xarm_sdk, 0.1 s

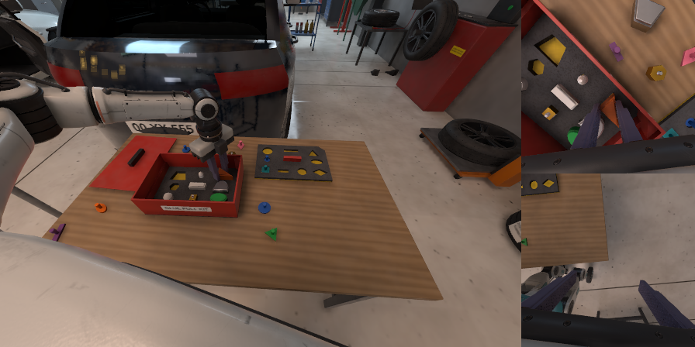R 336 -380 333, 0 0 -100, 0 -100 0, 128. L 498 280 42, 0 0 -100, 93 -36 0, 31. Base. Head 17 49. Camera 144 23 521, 62 19 -76, 30 -96 0
right.set_servo_cartesian([336.2, -380.4, 333.3, 180.0, 0.0, 0.0])
right.set_gripper_position(850)
left.set_servo_cartesian([497.8, 280.4, 42.2, -179.9, -0.2, 69.2])
left.set_gripper_position(207)
base.move(0.0, 0.0, 0.0)
head.move(17.2, 49.3)

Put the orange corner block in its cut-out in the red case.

right.set_servo_cartesian([336.1, -380.4, 333.1, 180.0, 0.0, 0.0])
left.set_servo_cartesian([497.5, 280.5, 40.2, -179.9, -0.1, 69.2])
left.set_gripper_position(140)
head.move(17.1, 49.3)
